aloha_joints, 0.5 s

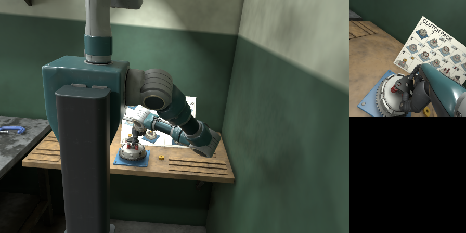R joints 30 38 -59 110 12 -63 63, 513 -53 97, 8 14 -99, 99 6 9, 23, tips 16 21 107, 17 72 108, 6 45 63, -11 43 56, -22 42 51. Torso joints 842. Base. Camera -720 -205 757, 92 -3 -38, 0 -100 9
[0.517, 0.663, -1.021, 1.913, 0.209, -1.099, 1.106, 0.24, 0.016, 0.021, 0.107, 0.017, 0.072, 0.108, 0.006, 0.045, 0.063, -0.011, 0.043, 0.056, -0.022, 0.042, 0.051, 0.842, 0.000, 0.000, 0.000]

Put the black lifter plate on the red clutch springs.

[0.502, 0.655, -1.027, 1.887, 0.183, -1.070, 1.107, 0.09, 0.017, 0.034, 0.103, 0.019, 0.060, 0.103, 0.006, 0.045, 0.063, -0.010, 0.043, 0.057, -0.022, 0.042, 0.051, 0.842, 0.000, 0.000, 0.000]
